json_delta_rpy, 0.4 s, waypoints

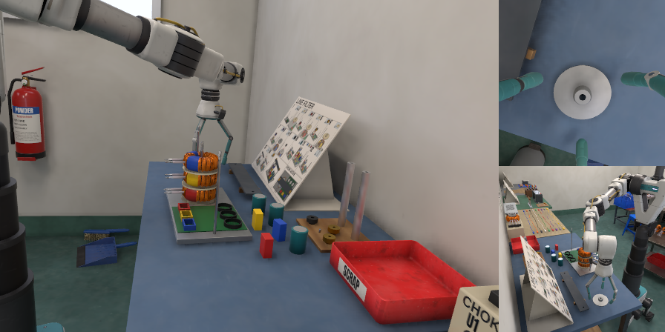R 606 152 37, -1 0 -100, -91 42 1, 104, tips 0 -58 200, 50 29 200, -51 29 200. Base. Camera 97 -971 373, 50 82 -27, 86 -50 9

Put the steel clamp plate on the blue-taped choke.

{"arm": {"position": {"x": 0.0, "y": -0.4, "z": -3.1}, "rotation": {"roll": 0.1, "pitch": -0.3, "yaw": 0.0}, "grip": 0.58, "thumb": {"thumb_x": 0.0, "thumb_y": 2.5, "thumb_z": 0.0}, "index": {"index_x": -2.2, "index_y": -1.5, "index_z": 0.0}, "middle": {"middle_x": 2.6, "middle_y": -1.1, "middle_z": 0.0}}, "base": {"forward": 0.0, "left": -0.1, "turn_left": 0.0}}
